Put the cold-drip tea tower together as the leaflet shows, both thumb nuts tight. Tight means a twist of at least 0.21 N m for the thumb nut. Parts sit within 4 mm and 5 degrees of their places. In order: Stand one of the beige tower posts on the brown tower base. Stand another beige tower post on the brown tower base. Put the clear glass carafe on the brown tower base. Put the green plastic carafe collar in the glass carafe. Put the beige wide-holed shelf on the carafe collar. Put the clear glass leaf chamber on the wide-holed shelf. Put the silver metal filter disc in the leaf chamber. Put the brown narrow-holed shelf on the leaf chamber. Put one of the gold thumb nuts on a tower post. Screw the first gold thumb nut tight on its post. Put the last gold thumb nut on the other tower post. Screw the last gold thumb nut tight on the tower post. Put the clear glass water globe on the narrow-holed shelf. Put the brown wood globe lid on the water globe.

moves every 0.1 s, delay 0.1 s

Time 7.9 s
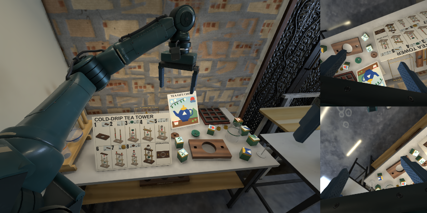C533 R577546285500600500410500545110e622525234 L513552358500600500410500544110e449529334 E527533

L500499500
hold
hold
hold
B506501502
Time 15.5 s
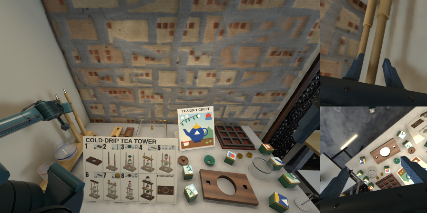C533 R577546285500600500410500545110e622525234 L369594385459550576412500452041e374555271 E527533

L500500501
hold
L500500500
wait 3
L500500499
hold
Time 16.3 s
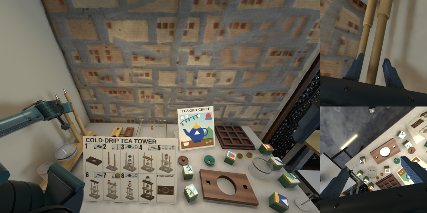C533 R577546285500600500410500545110e622525234 L368594386459550576412500452041e374555272 E527533

hold
hold
L500500500500500500460
hold
hold
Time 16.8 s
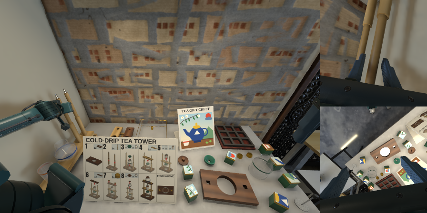C533 R577546285500600500410500545110e622525234 L368594385459550576412500452030e374555271 E527533

hold
hold
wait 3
L500499500
L500498500
L500496500
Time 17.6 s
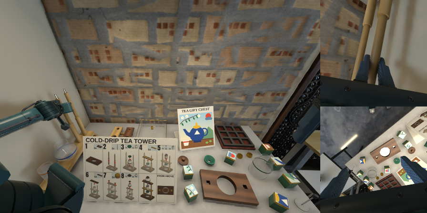C533 R577546285500600500410500545110e622525234 L368594385459550576412500452018e374555271 E527533

L500495500
L500493500
L500492500
L500490500
L500488500
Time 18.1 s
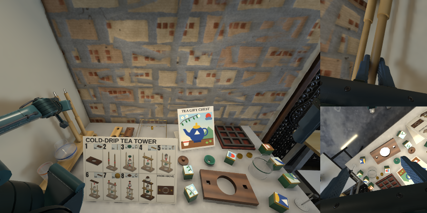C533 R577546285500600500410500545110e622525234 L368591385459550576412500452018e374554271 E527533

L499487500
L499487500
L500487500
L500488500
L500490500
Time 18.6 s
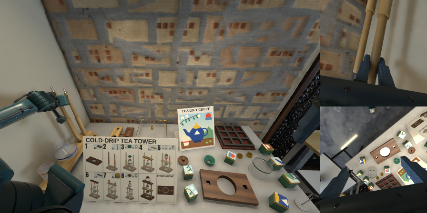C533 R577546285500600500410500545110e622525234 L368584385459550576412500452018e374554270 E527533

L500491500e500502499
L501492500e500502499
L500494500e500502499
L500496500
L500498500
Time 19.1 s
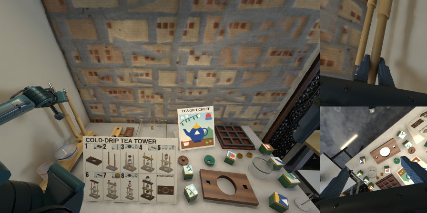C533 R578546285500600500410500545110e622525234 L368579385459550576412500452018e374554270 E527533

hold
hold
L502498500
L505496499500501500500
L511492499
L515487499500502500500
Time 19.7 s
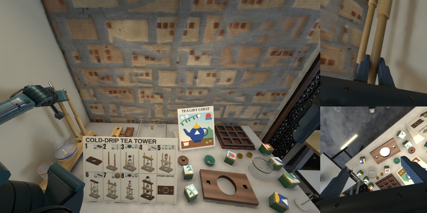C533 R577546285500600500410500545110e622525234 L369578385459550577412500453018e374554270 E527533

L521483500
L525481499500503500500
L531479498500504500500
L536480497500504500500
L541483498500508500500e502499509
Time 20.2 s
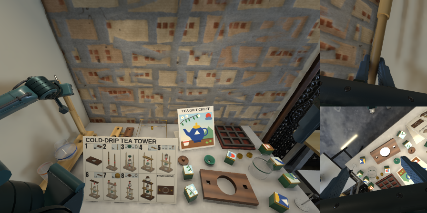C533 R577546285500600500410500545110e622525234 L382569385463550578410500457018e374552273 E527533

L545486499500512500500e502501508
L547492498500514500500
L548497498500514500500
L547498498501514500500
L547497498500514499500
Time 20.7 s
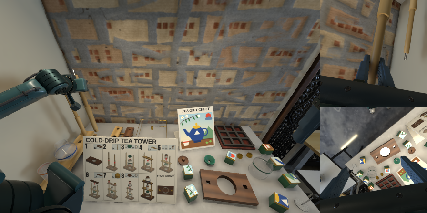C533 R577546285500600500410500545110e622525234 L407563384480550584403500477018e375551277 E527533

L548496499500514500500
L548496499500514500500
L548496497500514500500
L548496495500514500500
L546497495500514500500
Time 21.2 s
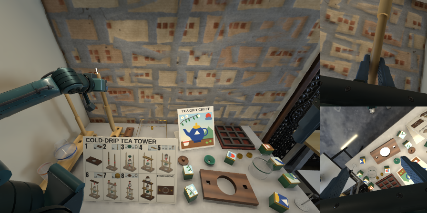C533 R577546285500600500410500545110e622525234 L433561383503550587400500504018e377547285 E527533

L546499496500514500500
L546499496500514500500
L547498495500513499500
L547498492500513500500
L546500490500512500500
